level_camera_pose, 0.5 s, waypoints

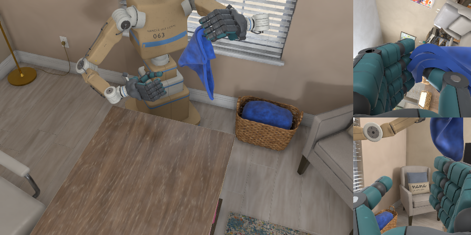R -93 1169 1346, 95 -31 8, 7 -2 -100, 77, tips 0 -53 180, 43 50 184, 14 50 184, -14 50 184, -43 50 184. L 132 789 1235, -93 -9 -37, -21 93 29, 0, tips 0 18 179, 43 -5 184, 14 -6 184, -14 -5 184, -43 -5 184. Camera 2145, 0 73 68, 100 0 0
R477792586595469508507498400077t500500500i500500500m500500500r500500500l500500500 L533697559407491463479593529000t500500500i500500500m500500500r500500500l500500500

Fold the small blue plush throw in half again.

R477792586595468508507498400077t500499500i500501500l500501500 Lt500478490i500510495m500510495r500510495l500510495
